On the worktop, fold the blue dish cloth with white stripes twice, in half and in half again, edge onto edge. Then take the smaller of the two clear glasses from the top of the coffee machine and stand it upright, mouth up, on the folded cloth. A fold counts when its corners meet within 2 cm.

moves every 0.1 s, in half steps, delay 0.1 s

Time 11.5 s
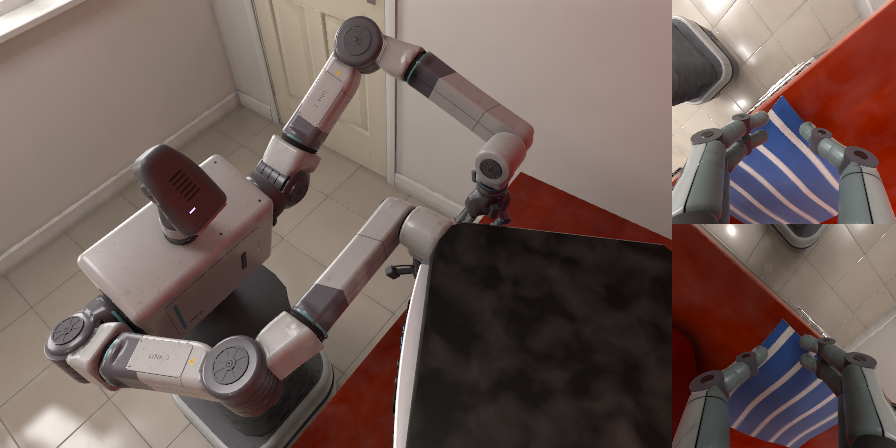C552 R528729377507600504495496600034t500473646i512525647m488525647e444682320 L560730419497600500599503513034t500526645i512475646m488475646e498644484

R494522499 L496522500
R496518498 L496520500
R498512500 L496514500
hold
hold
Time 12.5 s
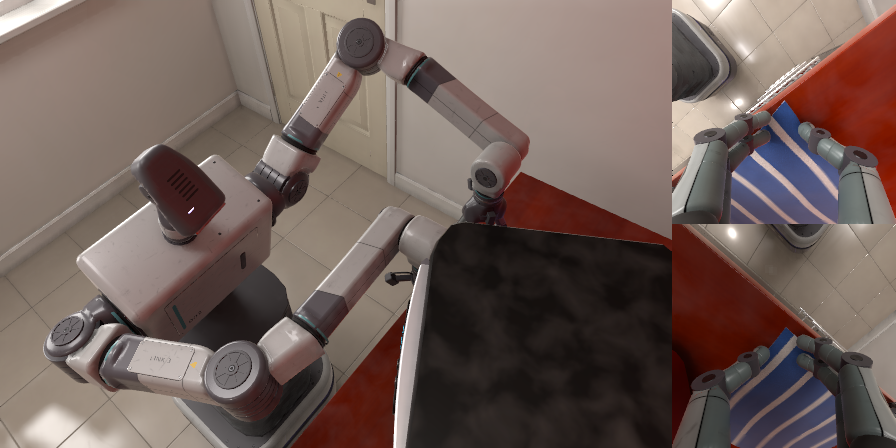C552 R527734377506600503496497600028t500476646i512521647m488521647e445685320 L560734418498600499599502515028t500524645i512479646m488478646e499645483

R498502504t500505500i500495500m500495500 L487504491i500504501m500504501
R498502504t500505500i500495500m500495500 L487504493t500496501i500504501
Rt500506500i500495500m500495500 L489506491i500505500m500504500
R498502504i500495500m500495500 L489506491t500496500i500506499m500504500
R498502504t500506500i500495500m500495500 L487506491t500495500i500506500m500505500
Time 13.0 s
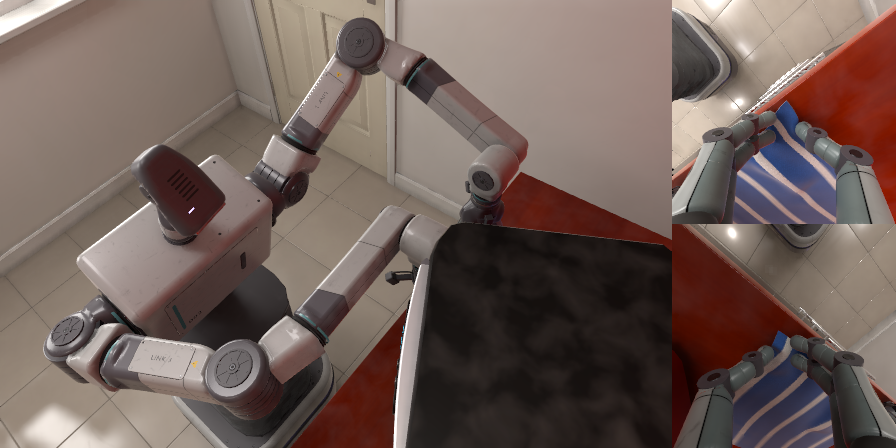C552 R527734377506600503496497600016t500481646i512514647m488514647e445685320 L558734416498600500599502515020t500521646i512484647m488484646e499644483

R498502504t500506500i500495500m500495500 L487504491500500502500t500495500i500505500
Rt500506500i500495500m500495500 Lt500495500i500505500m500504500
Rt500506500i500495500m500495500 Lt500495500i500505500m500504500
Rt500506500i500494500m500495500 Lt500495500i500505500m500504500
Rt500506500i500494500m500494500 Lt500495500i500505500m500504500
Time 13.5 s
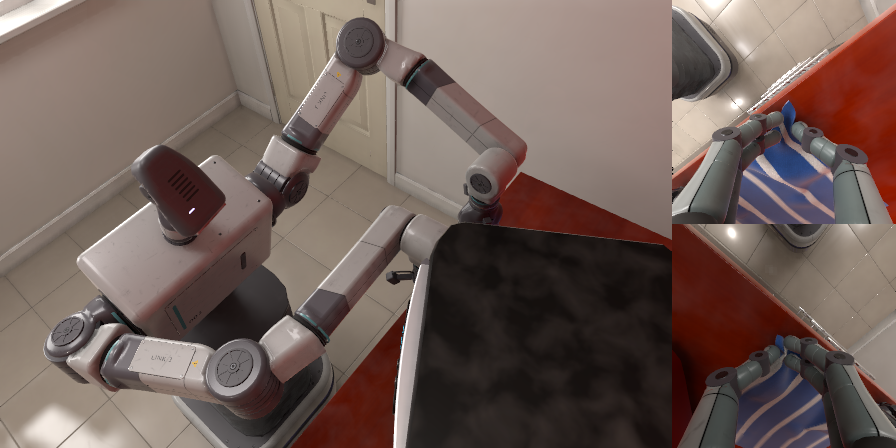C552 R528734377506600503496497600002t500488646i512507647m488507647e445685321 L557734414498600500599502515008t500517646i512492647m488490646e499643482

Rt500506500i500494500m500494500 Lt500495500i500506500m500504500
Rt500506500 Lt500494500i500506500m500504500
Rt500507499 Lt500494500m500504501
Rt500510495i500492496m500491496 Lt500494499m500505500
Rt500520489i500483491m500483491 Lt500494500m500505500
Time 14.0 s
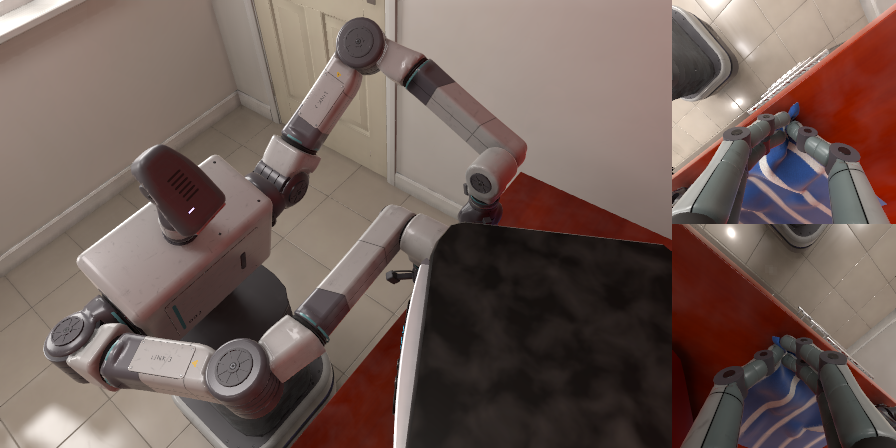C552 R528734378506600503496497600000t500491647i512504648m488504648e445685321 L557734414498600500599502515000t500511646i512499647m488495647e499643482

Rt500528483i500477487m500477487 Lt500493499
Rt500529483i500477487m500477487 Lt500496499i500503499m500503499
Rt500528483 Lt500486493i500510495m500511495
Lt500477487i500518490m500519490
Lt500473483i500521487m500522487
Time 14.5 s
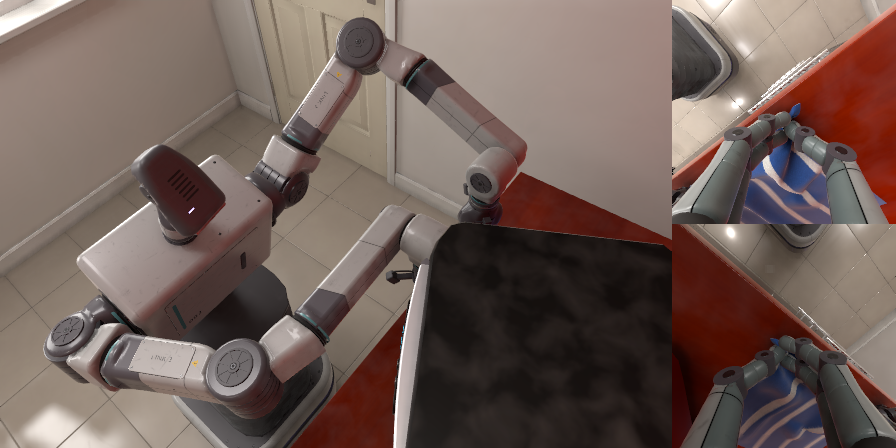C552 R528734378506600504496497600000t500493646i512503647m488502647e445685321 L557734414498600499599502515000t500509646i512500647m488498647e499644482

Lm500521488
Lt500474484i500517490m500519489
hold
Lt500477486i500514491
hold
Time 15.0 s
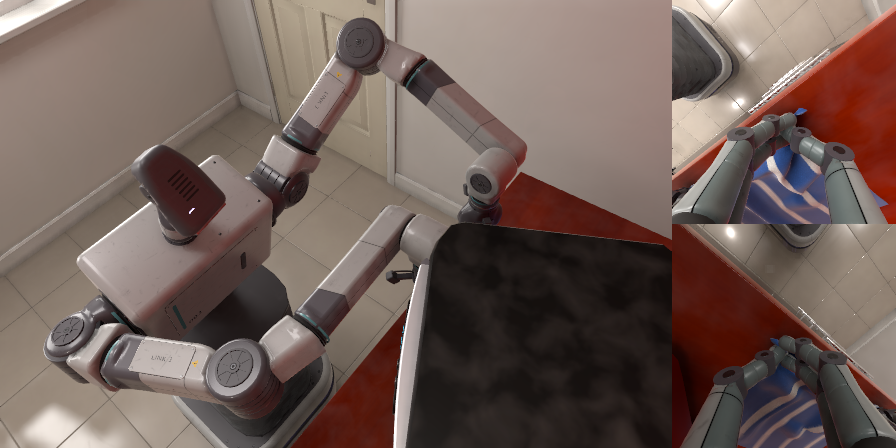C552 R528734378506600504496496600000t500493646i512503647m488502647e445685320 L557734414497600499599503515000t500504643i512505644m488502645e499644482

hold
R498484502500500498500 L500484502
R498464504499500494500 L502464504
R500448504499500492500 L502448504t500479487
R498446502501500492500e496474504 L501444506
